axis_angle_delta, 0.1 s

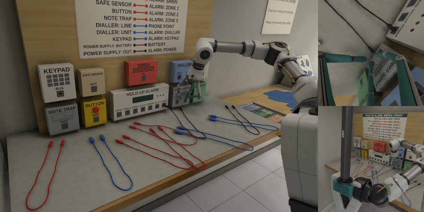R 701 -161 75, 34 -5 -94, 93 -15 34, 26, tips 0 -19 167, 17 10 199, -18 9 200. Base. Camera -26 717 495, 67 -63 -39, -67 -74 5

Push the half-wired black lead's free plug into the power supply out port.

position: 0.1 0.1 -0.5; rotation: 0.01 0.02 -1.00 1.5; thumb: 0.0 0.0 0.0; index: 0.0 0.0 0.0; middle: 0.0 0.0 0.0
base: 0.0 0.0 0.0
